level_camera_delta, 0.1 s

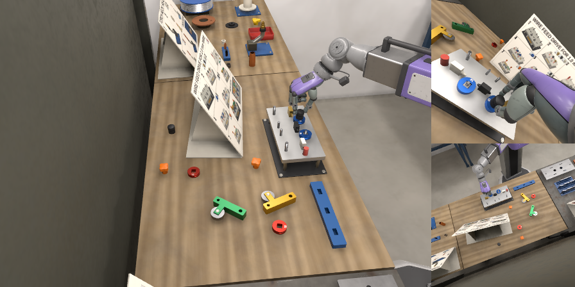R 249 718 956, 0 100 0, -100 0 -7, 6, tips 12 28 123, 17 63 123, 6 35 80, -9 31 74, -18 32 64. Base. Camera 834, -3 67 75, 100 5 0

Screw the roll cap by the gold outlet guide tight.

R500500499500500500501t503499499i498503500m500500500r500500500l500500500 B500500500
